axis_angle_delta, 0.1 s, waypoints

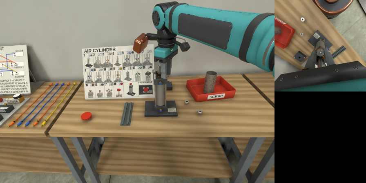R 551 120 222, 0 0 -100, -68 73 0, 28. Base. Camera -18 317 539, 83 -10 -56, -17 -98 -9

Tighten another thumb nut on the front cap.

position: 0.0 0.0 0.0; rotation: 0.00 0.00 1.00 24.5
base: 0.0 0.0 0.0
